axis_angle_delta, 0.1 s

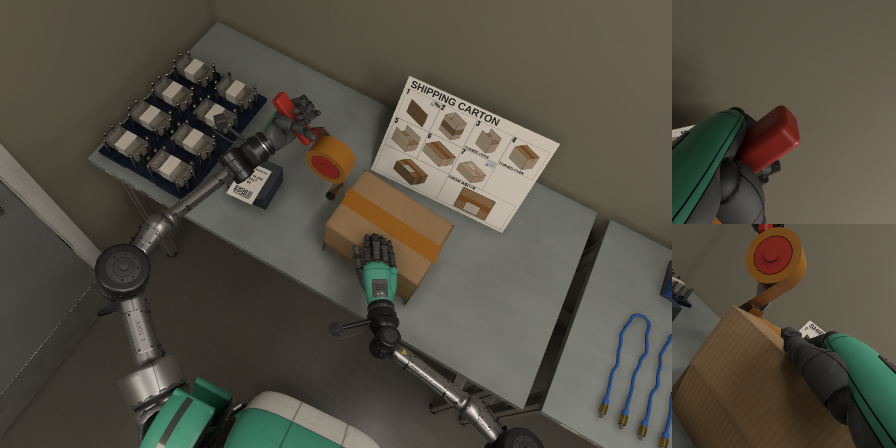R 550 57 977, 57 29 -77, 67 37 64, 1, tips 46 97 88, 18 112 121, 0 115 124, -16 111 120, -33 104 102. L 728 295 1238, 39 -72 57, -92 -25 31, 53, tips -16 29 106, 20 -40 65, 4 -37 65, -9 -32 62, -26 -84 90. Base. Camera 96 20 2122, 41 12 -91, 44 -90 8

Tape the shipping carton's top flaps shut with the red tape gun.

right position: 0.2 -0.2 -1.4; rotation: -0.31 0.94 -0.13 2.9; gripper: 0.0; thumb: -0.1 0.0 0.1; index: -0.1 -0.7 0.2; middle: 0.0 -1.3 0.3; ring: -0.2 -0.3 0.1; little: 0.0 0.2 -0.1
left position: 0.2 0.1 -0.1; rotation: -0.65 0.76 0.01 0.5; gripper: 5.3; thumb: -0.1 -0.1 0.1; index: 0.0 -0.2 -0.4; middle: 0.0 0.0 -0.1; ring: 0.0 -0.1 -0.2; little: 0.1 0.0 0.0
base: 0.0 0.0 0.0
